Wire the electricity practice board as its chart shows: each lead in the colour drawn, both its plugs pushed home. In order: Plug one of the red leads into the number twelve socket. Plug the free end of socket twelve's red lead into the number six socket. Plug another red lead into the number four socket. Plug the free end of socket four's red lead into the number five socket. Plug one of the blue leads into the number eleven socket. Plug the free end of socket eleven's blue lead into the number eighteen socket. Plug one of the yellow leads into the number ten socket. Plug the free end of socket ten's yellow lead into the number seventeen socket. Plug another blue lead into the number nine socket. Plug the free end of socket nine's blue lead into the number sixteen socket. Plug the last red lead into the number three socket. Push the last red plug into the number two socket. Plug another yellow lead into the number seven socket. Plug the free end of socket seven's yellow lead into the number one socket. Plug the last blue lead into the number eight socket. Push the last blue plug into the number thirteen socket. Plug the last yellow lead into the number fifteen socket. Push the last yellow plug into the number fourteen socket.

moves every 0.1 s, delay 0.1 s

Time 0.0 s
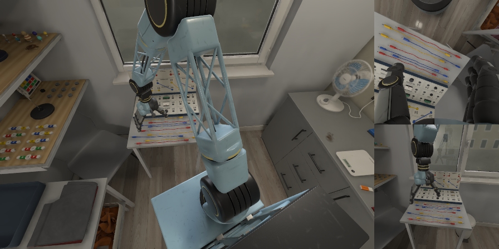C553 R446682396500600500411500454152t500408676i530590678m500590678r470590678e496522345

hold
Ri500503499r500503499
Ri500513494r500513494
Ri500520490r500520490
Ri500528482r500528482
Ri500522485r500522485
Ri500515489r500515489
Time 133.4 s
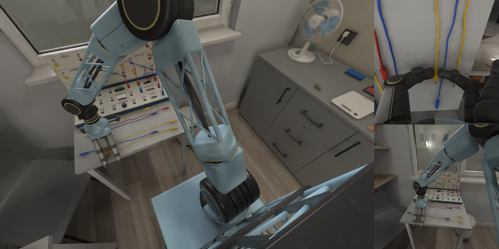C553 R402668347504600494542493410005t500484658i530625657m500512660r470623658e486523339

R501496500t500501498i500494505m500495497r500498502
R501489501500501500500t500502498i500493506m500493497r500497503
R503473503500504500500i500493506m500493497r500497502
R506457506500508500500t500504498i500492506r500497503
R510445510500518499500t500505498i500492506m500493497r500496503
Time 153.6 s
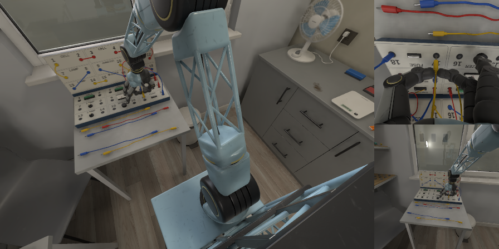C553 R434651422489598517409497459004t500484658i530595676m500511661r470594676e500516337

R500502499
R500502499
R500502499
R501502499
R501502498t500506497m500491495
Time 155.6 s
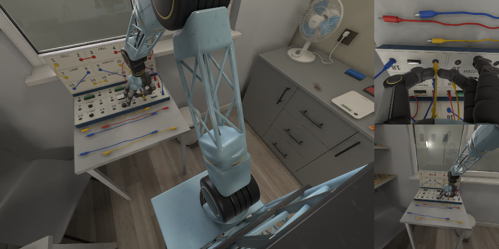C553 R436652418489598517409497459004t500484658i530595676m500511660r470595676e501515335

hold
R500503500t500512493m500482490
R500506500t500513492m500480488
R500508500
R501509500m500479487
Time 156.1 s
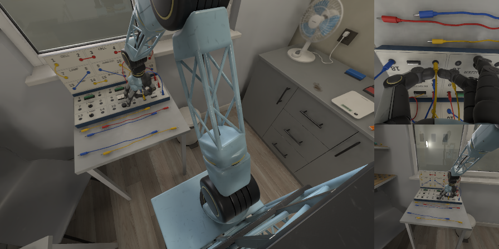C553 R436653418489598517409497459004t500484658i530595676m500511660r470595676e501515335

R501511500
R501512500
hold
hold
hold
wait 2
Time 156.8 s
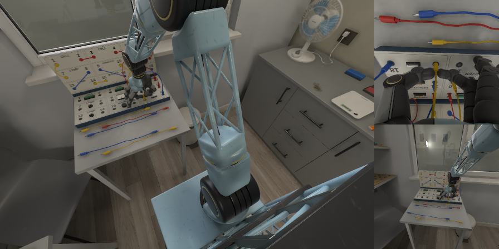C553 R436655418489598517409497459003t500484657i530595676m500511660r470595676e500515336

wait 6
R500505500t500512494i500501499m500481489r500501500
R500504500t500506496i500510495m500489493r500510495
R500500500t500497500i500517491m500502499r500520488
R500495500t500493501i500522487m500510501r500522486
R500485499t500492501i500518488m500512501
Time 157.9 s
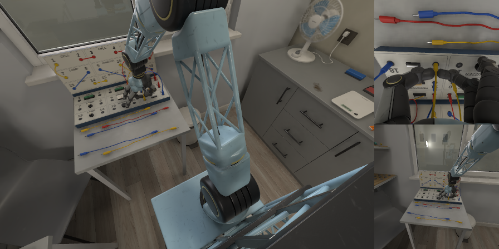C553 R436655418489598516409497459004t500484657i530606671m500511659r470607670e500515336

R501473498i500513490r500512491
R501459497499500501500i500509493m500504500r500509493
R499446495t500499500r500506495
R493441490498500500500
R485444484496500499500
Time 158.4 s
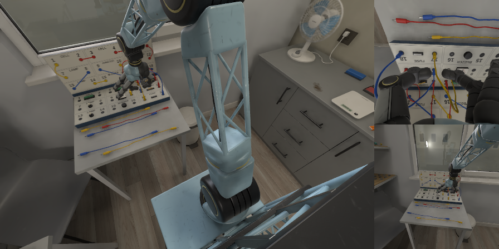C553 R436634416488598516409495459022t500477658i530623658m500521660r470624657e506510328

R477459475494500498500
R472476464493500497500
R466492455492499496500
R465500452491499495500
R470504460492500496500
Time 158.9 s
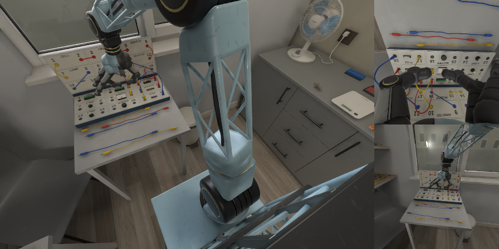C553 R422619398492600505409495458021t500477658i530624657m500521660r470625657e505507320

R478503472494500498500
R489502486496500499500
R496501495
hold
hold
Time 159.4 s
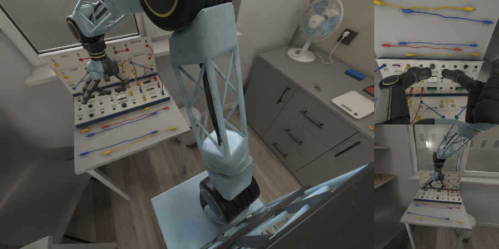C553 R414620387496600497409495459021t500477658i530624657m500521660r470625657e500509321

hold
R496502497500493500500t500501500
R490504493500485500500t500503499i500497502m500497499r500497503
R481508487500475500500t500501500i500501500m500499500r500501500
R474511481500466501500t500501500i500501500m500499500r500500501
R469512477499460501500t500502499i500497503m500496498r500498502
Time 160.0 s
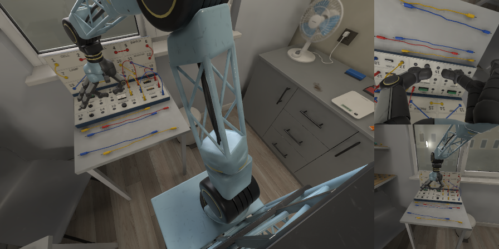C553 R410622384496600497420495440018t500478657i530623658m500520659r470624658e498510323

R466511476499457501500t500500501i500501500m500500501r500500499
R465512476499457500500m500500501
R465513476500457500500t500499501
R467514476500458501500r500505496
R470516478499461501500r500505496
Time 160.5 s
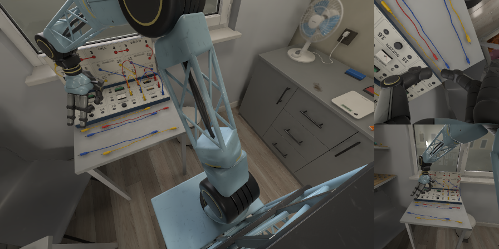C553 R391628372500600494487494401018t500478658i530623658m500519660r470620661e489517331

R474526481499469501500e477517513
R478538485500478501500i500501499
R483546488500487500500
R488547492500493500500
R492538494500496501500
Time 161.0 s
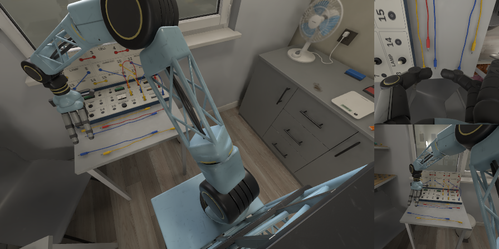C553 R378645362504600493538493408018t500478658i530624658m500519660r470625657e477527339

R495524495500498501500
R497511498
hold
hold
hold
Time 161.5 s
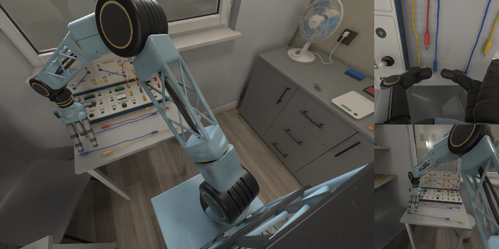C553 R375657360504600493542493410018t500478658i530623658m500519660r470625657e472532341

hold
R501506499
R501514499
R501520500
R501521500
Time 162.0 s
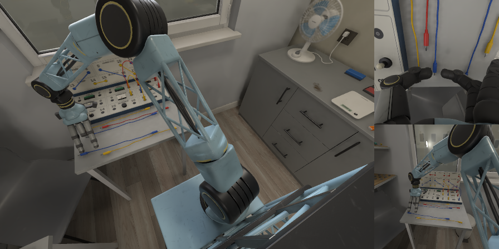C553 R375660360503600494542493409018t500478658i530623658m500519660r470625657e471533342

R501517500
R501511500
R501505500
R500502500500501501500
hold
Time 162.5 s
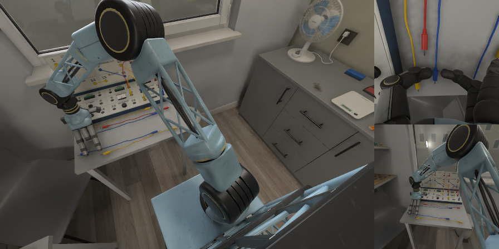C553 R376667360503600493542493409018t500478658i530623658m500519660r470625657e469536344

hold
hold
hold
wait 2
Rt500504500m500496500
R500500501t500505500m500495500
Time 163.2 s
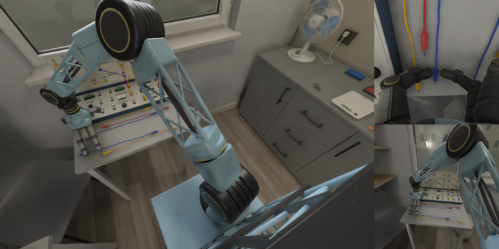C553 R375668360503600493541493409018t500478658i530623658m500519660r470625657e469536344

Rm500495500
Rt500504500m500495500
Rt500504500m500495500
Rt500504500m500495500
Rt500499499m500499499
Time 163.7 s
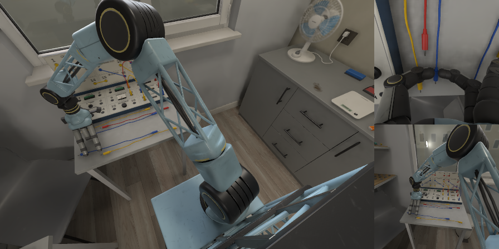C553 R375668360503600493541493409005t500484658i530623658m500513661r470625657e469536344

Rt500502498i500500499m500495497r500499501
Rt500503498i500498502m500494497r500496503
Ri500497503r500495504
Rt500504498i500498502m500494497r500494505
Ri500497502m500493497r500492506
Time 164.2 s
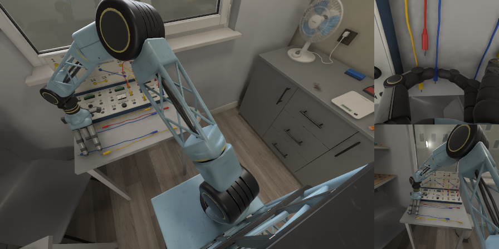C553 R375668360503600493541493409004t500484658i530620661m500511660r470621660e469536344

Rt500505498i500496503m500492496r500492506
Ri500496503r500492506
R501497500t500506497i500499501m500491495r500492505
R501493499i500499500m500490495r500492505
R503483495t500506496i500499500m500489494r500493505
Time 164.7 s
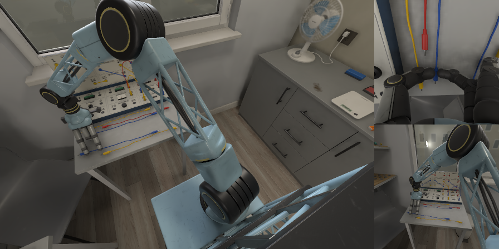C553 R376667360503600493541493409004t500485658i530612668m500511660r470610668e469536344

R506470491501502500500t500507496i500498501r500492505
R512459482501506499500i500493504m500488493r500493504
R519456470500513498500i500492505r500496502
R523458462499519498500i500492505r500497501
R527461456499524498500i500493504r500497501
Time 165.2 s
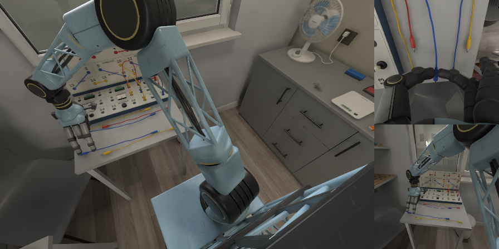C553 R382649350503600494528494404004t500484658i530605672m500512660r470600674e477524335

R528464453499527498500
R529464451499528497500r500496502
R528464451499527497500i500497501
R527464453498527497500
R524469462497527497500
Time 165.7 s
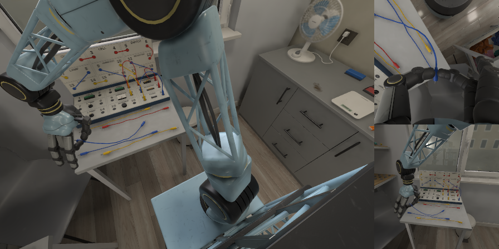C553 R397629325502600493478493403004t500484658i530598675m500512660r470596676e494507311

R521479479496525496500i500497501
R514495504494522494500
R506511531492519492500
R500524551490516491500
R498530559489515491500
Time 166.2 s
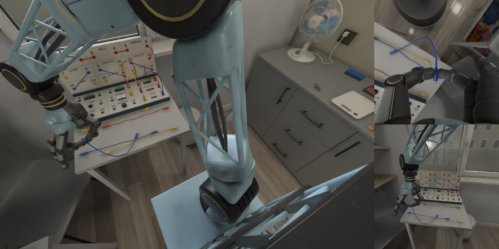C553 R405625325506598482440489421004t500484658i530595676m500512660r470595676e501504305

R498532560489515493500
R499532561489515494500e472531551
R500531561489514494500
R499531559489513495500
R499531557489512496500e479539548
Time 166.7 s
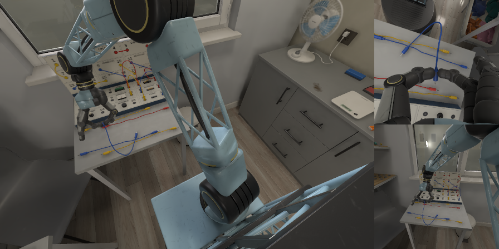C553 R404641357511591459419484443004t500484658i530595676m500512660r470595676e485519333

R500530555489510496500e470541536
R498529548489507497500e466542528
R497528537491504498500e475540526
R498523524494502499500
R500515511
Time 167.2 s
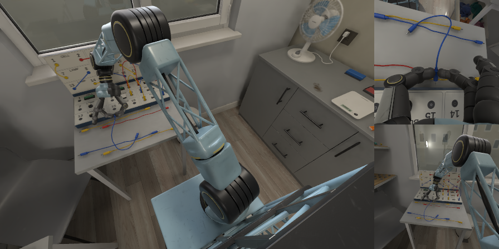C553 R403657382509580441411480459004t500484658i530595676m500512660r470595676e471542353

R500508502499500500500
R500503499
hold
R500499500501500500500
hold
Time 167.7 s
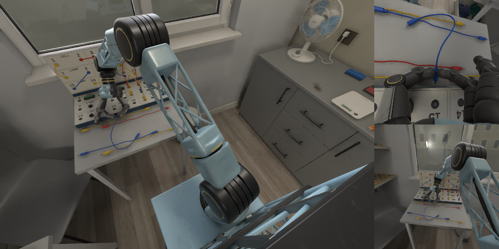C553 R403660384509579439411479459004t500484658i530595676m500512660r470595676e470547357

hold
R499500501
R497498503501500500500
R496494504503501501500
R497490505506501502500
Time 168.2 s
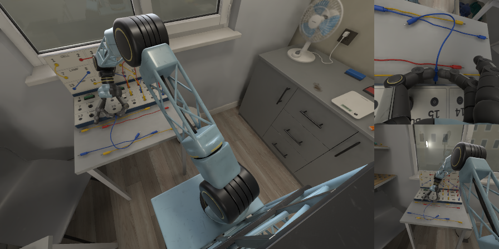C553 R402660385509580440411480459004t500484658i530595676m500512660r470595676e469547357

R497488506513502503500
R496488506521504505500
R497488505528505506500
R498490505532504507500
R497493506532503507500
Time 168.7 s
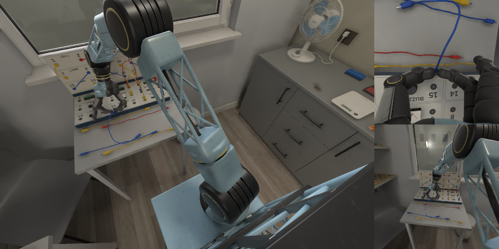C553 R400655388500596471410487459004t500484658i530595676m500512661r470595676e474533344

R497493507530503507500
R497490506522502506500
R497485504514500503500
R495484512507500501500
R491485521
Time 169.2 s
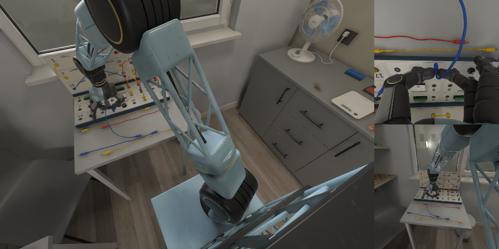C553 R398649392490599510409495459004t500484658i530595676m500512661r470595676e479518323

R486491533
R480497542
R479502543
R481505538
R488505525
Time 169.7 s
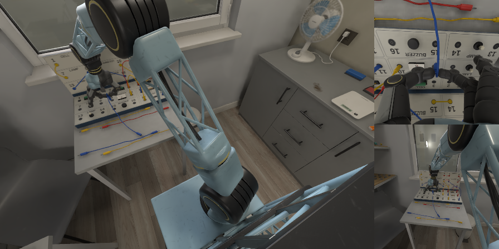C553 R389646411490599510409495459004t500484658i530595676m500512661r470595676e473526332

R495506512
R499503503
hold
hold
R501500500
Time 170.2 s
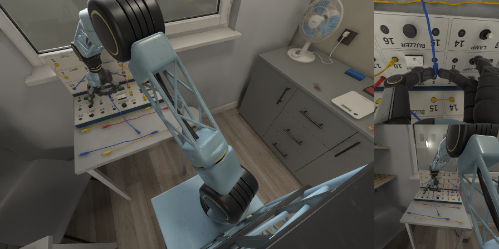C553 R387648417490599510409495459004t500484658i530595676m500512661r470595676e470531337

hold
hold
hold
hold
R500500500500490500500
R500499500500480500500
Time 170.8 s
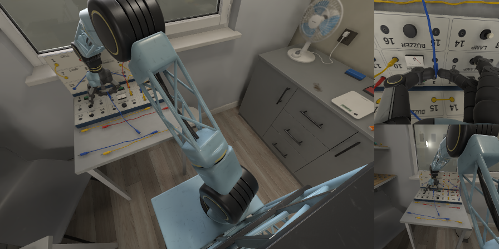C553 R387648417489599511410495457004t500484658i530595676m500512661r470595676e470531337

R501499501500477500500
R501500500500479500500
R501500500499487500500
hold
hold
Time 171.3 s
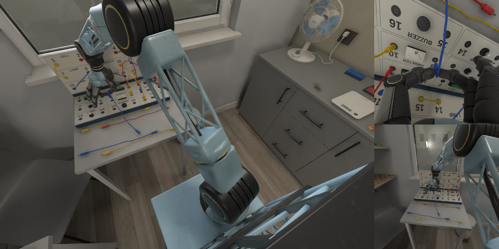C553 R387648417487599506429495430004t500484658i530595676m500512661r470595676e475531342

hold
R500500500
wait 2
R500501500
R501503501499500498500
R501505501498499496500
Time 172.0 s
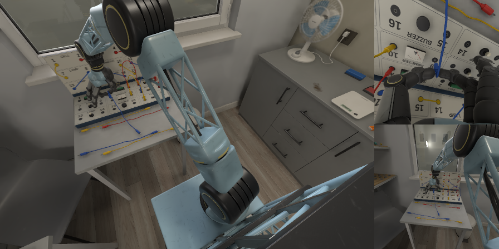C553 R387648417487599506428495430004t500484658i530595676m500512661r470595676e475531343

R500506501499499496500
R500504500
R500502501
R500503502
R499504501
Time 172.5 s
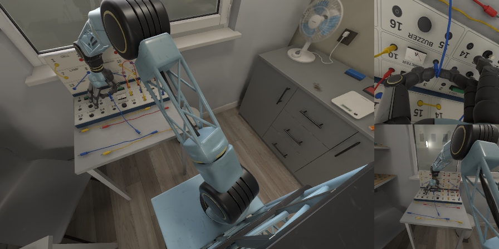C553 R387651417491600504429497430004t500484658i530595676m500512661r470595676e472534344

R499504500
R500504500
R501504500
hold
hold
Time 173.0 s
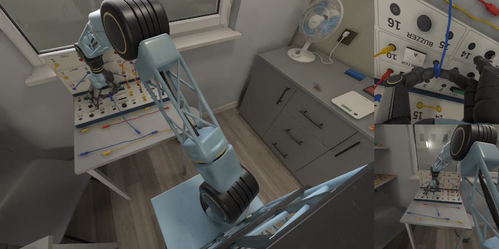C553 R387652417491600505429497430004t500484658i530595676m500512661r470595676e471535345

R500502500
hold
hold
R500503500t500509495m500485491
R500506500t500513492i500501500m500479487r500501499
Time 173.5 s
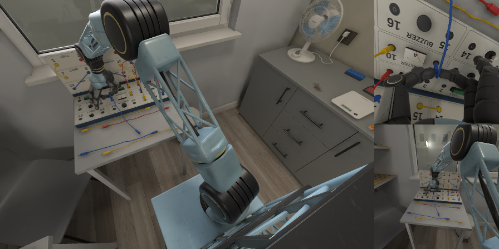C553 R387652417491600505429497430004t500484658i530595676m500512661r470595676e471535345

R501508500m500479486
R501510500i500499500r500500499
R501512500i500499500m500478486
R500511500
R501510500
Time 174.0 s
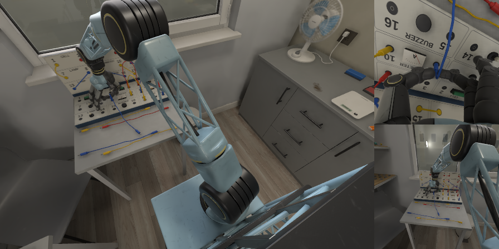C553 R387654418491599505429497430004t500484658i530594676m500512660r470595676e471535345

hold
hold
hold
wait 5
R501508500
hold
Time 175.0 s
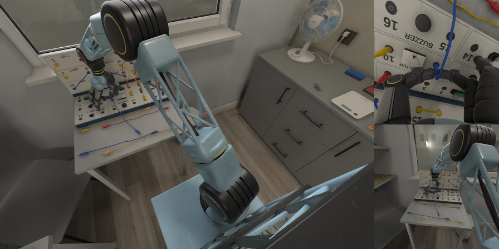C553 R387655418491599505429497430003t500485657i530595676m500511659r470595675e471536346

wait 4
R501505500t500511494i500502499m500481489r500502500
R501503500t500504498i500513494m500491495r500510495
R501500500t500495501i500522487m500504500r500522488
R501496500499500500500t500491502i500522486m500510501r500527482
R500488500t500490502i500518487m500511501r500519488
R500478499t500493501i500512491m500509501r500518486
